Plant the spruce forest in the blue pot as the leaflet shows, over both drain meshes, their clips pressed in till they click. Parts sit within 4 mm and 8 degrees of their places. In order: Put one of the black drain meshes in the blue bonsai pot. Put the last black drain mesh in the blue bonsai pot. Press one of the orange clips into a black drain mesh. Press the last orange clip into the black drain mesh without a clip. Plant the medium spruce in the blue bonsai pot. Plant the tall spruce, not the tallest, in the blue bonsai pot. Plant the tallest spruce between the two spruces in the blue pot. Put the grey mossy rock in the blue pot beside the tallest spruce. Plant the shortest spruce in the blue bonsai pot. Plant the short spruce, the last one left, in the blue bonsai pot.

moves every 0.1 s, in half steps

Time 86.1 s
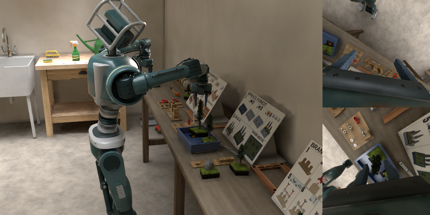C520 R557665732501599515599500488045e535595654 L475642782500600500445500583110e413608818

R506422490499498498500
R518426468499494498500
R535438445497490499500
R545454427497488502500e505478449
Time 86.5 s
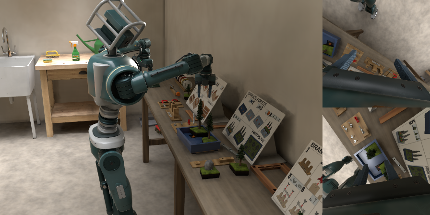C520 R562651724502599514600499493045e535588647 L475642782500600500445500583110e413608818

R552468419497484502500
R553486413494480501500
R555498412493476500500
R554514415493472500500
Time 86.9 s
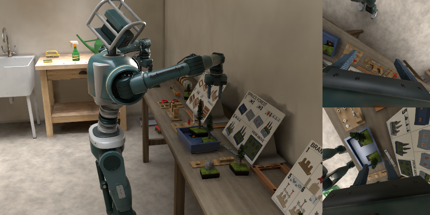C520 R573648706499599510600500508045e536587636 L475642782500600500445500583110e413608818

R555524416493468500500
R555524416490466499500
R556516414492468498500
R555510416492470498500
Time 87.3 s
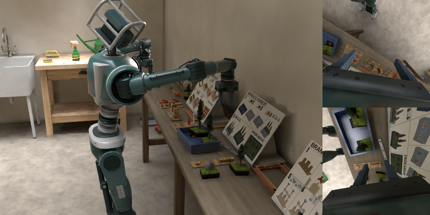C520 R583652690498600505596500529045e537592629 L475642782500600500445500583110e413608818

R549504422494474497500
R539500440494480497500
R527498459496486498500
R514500480e499494498
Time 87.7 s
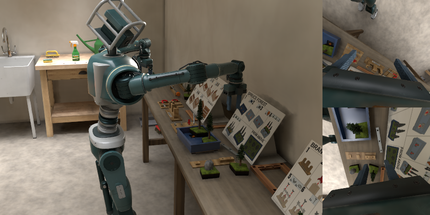C520 R592653676500600501590500544045e537593625 L475642782500600500445500583110e413608818

hold
hold
R498498501500500500500
R500498500
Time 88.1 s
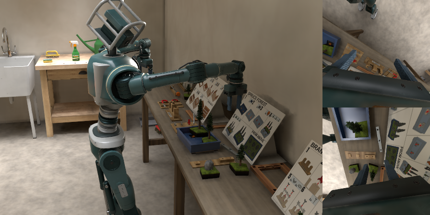C520 R592653676500600501590500544045e537592625 L475642782500600500445500583110e413608818

B500499499
B502496496
B504492493
B506488491
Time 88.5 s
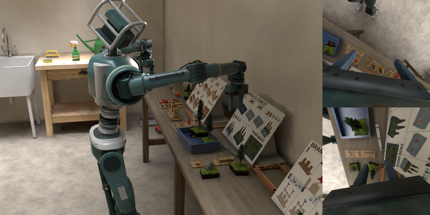C520 R594652672500600500590500543045e537592622 L478642780500600500446500584110e415608817

B507485488
B508482485
B509479482
B510476480
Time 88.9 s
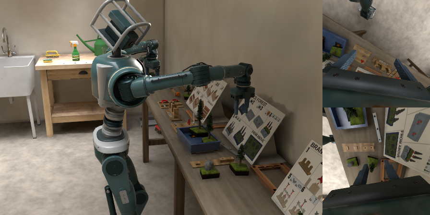C520 R598652658500600500592500538045e540592612 L488642771500600500450500587110e426608812

B512474478
B513471476
B514469474
B515467473
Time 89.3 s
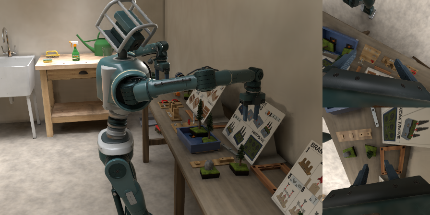C520 R605653635500600501595500532045e543592595 L503642757500600500456500590110e443608802

B516465471
B516463469
B517461467
B517460467
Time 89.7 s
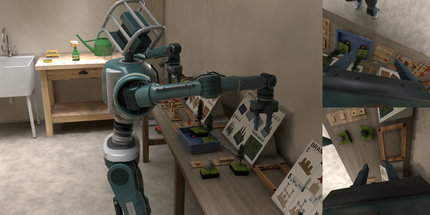C520 R611652607500600501597500523045e545592572 L520642736500600500465500594110e464608788

B518459467
B518460466
B518459465
B518459466
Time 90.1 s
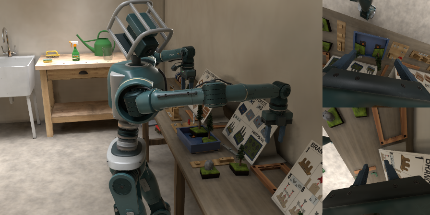C520 R614653575500600501599500513045e545592547 L537642713500600500474500597110e486608770

B518458466
B517460467
B517461467
B517462468
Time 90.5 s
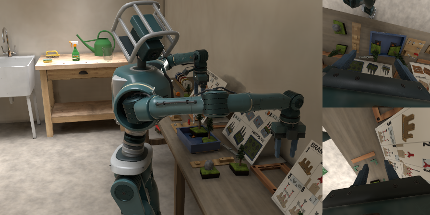C520 R614652543500600501600500503045e543592522 L550642688500600500484500599110e506608749

B516463469
B516464470
B515466472
B514469474
